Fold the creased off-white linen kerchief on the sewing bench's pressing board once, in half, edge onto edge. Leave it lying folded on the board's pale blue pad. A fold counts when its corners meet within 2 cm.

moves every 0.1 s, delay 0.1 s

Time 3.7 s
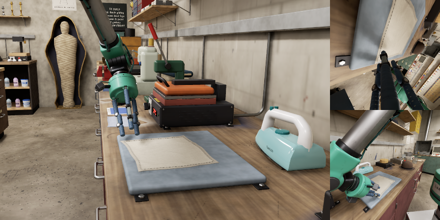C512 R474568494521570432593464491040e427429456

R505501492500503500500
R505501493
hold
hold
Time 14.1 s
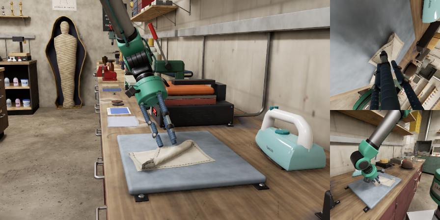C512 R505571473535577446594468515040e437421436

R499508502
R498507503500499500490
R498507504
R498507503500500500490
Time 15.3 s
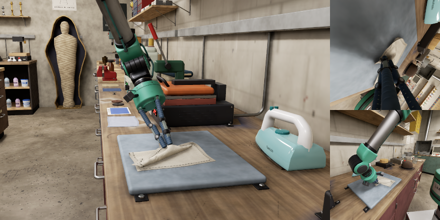C512 R503573476535576446593467515012e436424439

R500505499500500501493
R499505499500500500495
R499505499501500500495
R499505499501500501495
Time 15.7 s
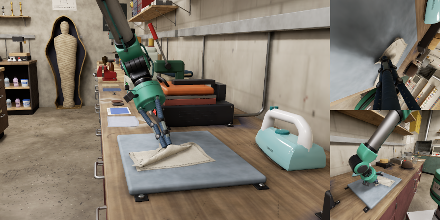C512 R503573476536576446593467515008e436424439

R500505499500500501500
hold
hold
hold
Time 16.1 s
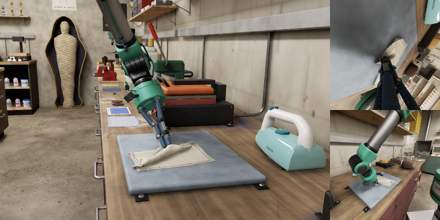C512 R504573476535576446593468515004e436424439

hold
R501492497507497506500
R504480495514494513500
R509473490519492517500
R512477489521491519500
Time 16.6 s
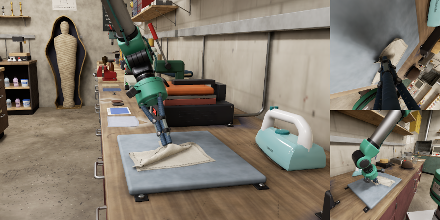C512 R505568474529586458596476517004e437412426

R514481488521491520500
R517481486521491519500
R519486485521491519500
R520489483520491519500
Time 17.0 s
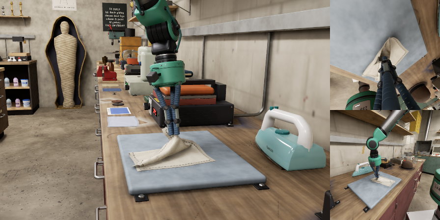C512 R512560468503600493596499528004e443400406

R521492483521491519500
R521497483521491519500
R522501482521491519500
R522503483521491519500
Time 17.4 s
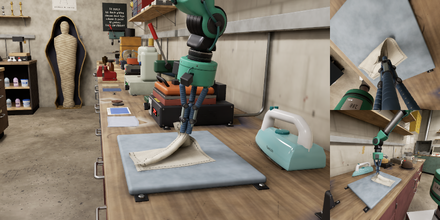C512 R520558461479596518591512540004e458403394

R520509485521490519500
R519511486521490519500
R516516487521491518500
R514520488519492517500
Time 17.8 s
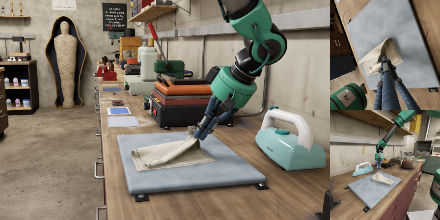C512 R528561455451578540580520557004e480420388

R509522491512495511500
R505521495
R500512498
hold
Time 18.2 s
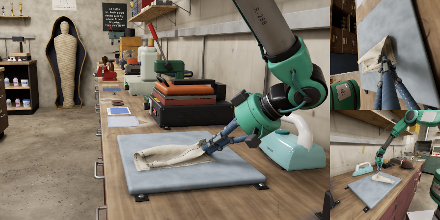C512 R532569452440564547573521565004e491432387

hold
hold
hold
hold
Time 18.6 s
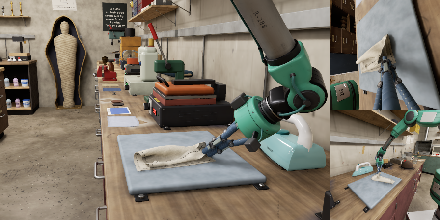C512 R532570452440565547574521564004e491432387

hold
R503500500
R506500500500499500511
R505500499
hold
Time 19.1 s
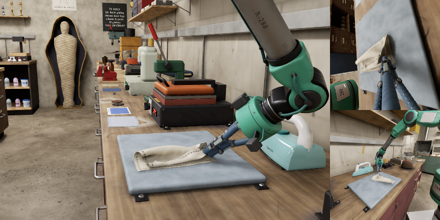C512 R534570452440565547573521565004e492433387

hold
hold
hold
R501498500500500500505
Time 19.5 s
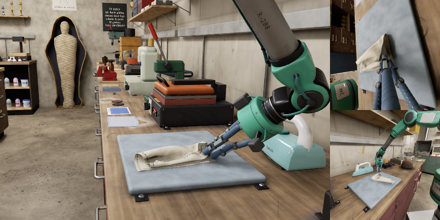C512 R534570451440565547573521565016e492433387

R505492497
R509485493
R513476489
R515472488
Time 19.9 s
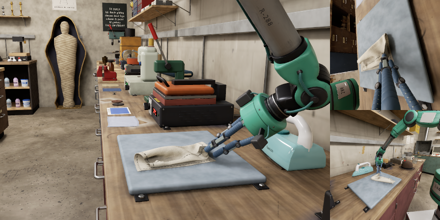C512 R536566450440565547573521565020e491431385

R511479492
hold
R500500501500500501500
R499500500
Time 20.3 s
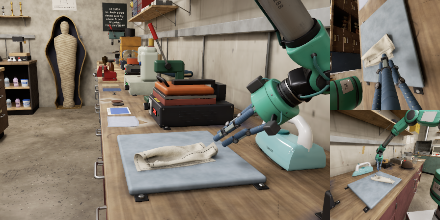C512 R540559447439564547573522565020e491429383

hold
hold
hold
hold
hold
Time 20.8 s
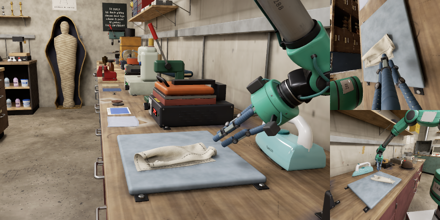C512 R540559447439564547573522565020e491429383

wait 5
R487494498492503492488
R473489495484506484480
R462487494481508480500
R463497494480508480500
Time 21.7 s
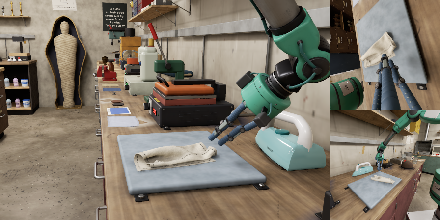C512 R532556446452578540580519557020e474412383

R464504495480507481500
R463504497480506481500
R466509498480507481500
R467512500481507482500
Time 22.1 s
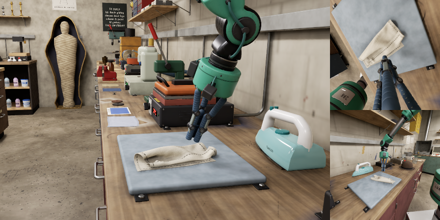C512 R517558444480596519589510544002e449397386

R467518504485505486500
R471525506490504490500
R477527508495502495500
R483524509
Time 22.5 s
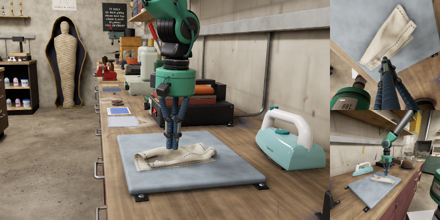C512 R504567446500600500593500536002e440396394

R488519509
R488513510
R485505511
R483502513
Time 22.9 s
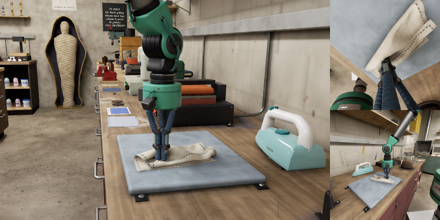C512 R498574450500600500593500536002e440399398

R481500515
R482500514
R489500508
hold
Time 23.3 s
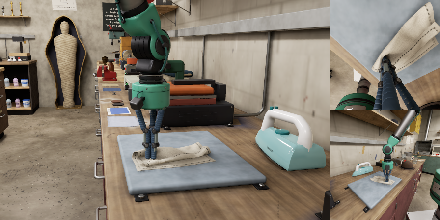C512 R491574456500600500593500536002e437398400

hold
R500500500
hold
hold
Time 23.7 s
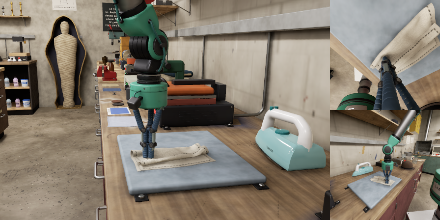C512 R491574456500600500593500536002e437398400

R496500502
R493499504
R494498503
hold
